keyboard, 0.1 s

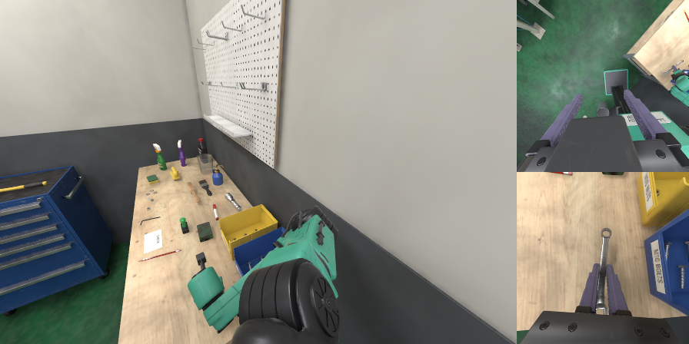R -160 636 323, -16 90 41, 93 0 36, 13. L -376 93 -191, 0 100 0, 27 0 96, 80. Camera 701, 0 47 88, 100 0 0

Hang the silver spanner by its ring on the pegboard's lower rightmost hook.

R> r1 x13
